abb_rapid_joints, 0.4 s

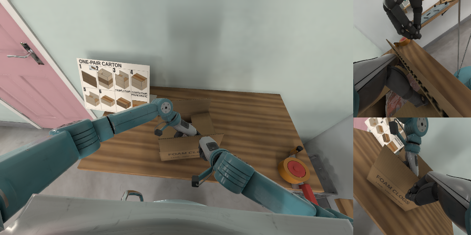R joints 12 29 -59 133 -9 -86 53, 314 -81 993, 7 1 -100, 98 20 7, 0, tips 15 49 122, 22 46 124, 7 50 125. L joints 49 13 -73 65 87 -59 -51, 392 -19 917, -19 -1 -98, 2 100 -1, 96, tips 16 7 123, 21 -105 124, 4 -107 125. Torso joints 477. Base. Head 4 54. Camera 98 5 1524, 59 4 -81, 7 -100 0
T_ROB_R: MoveAbsJ [12.0,29.5,-58.7,132.5,-8.7,-86.2,52.9], vmax, fine, tool0;
T_ROB_R: g_MoveTo 0.0;
T_ROB_R: Set_thumb [14.6,49.3,121.6];
T_ROB_R: Set_index [21.8,46.1,123.8];
T_ROB_R: Set_middle [7.4,50.0,124.9];
T_ROB_L: MoveAbsJ [49.2,12.7,-72.7,65.2,86.6,-58.9,-51.2], vmax, fine, tool0;
T_ROB_L: g_MoveTo 96.0;
T_ROB_L: Set_thumb [15.9,7.3,122.8];
T_ROB_L: Set_index [20.9,-105.4,124.3];
T_ROB_L: Set_middle [4.4,-106.6,125.3];
Set_torso [476.6];
Set_base [0.0,0.0,0.0];
Set_head [4.0,54.0];

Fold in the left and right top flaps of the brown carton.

T_ROB_R: Set_thumb [19.0,74.8,106.2];
T_ROB_R: Set_index [18.7,28.2,113.3];
T_ROB_R: Set_middle [4.7,38.4,118.4];
T_ROB_L: MoveAbsJ [52.3,14.2,-72.0,69.0,81.2,-56.1,-47.3], vmax, fine, tool0;
T_ROB_L: Set_thumb [16.7,6.5,123.4];
T_ROB_L: Set_index [21.1,-106.6,123.7];
T_ROB_L: Set_middle [4.1,-105.5,125.4];
Set_head [3.9,54.0];
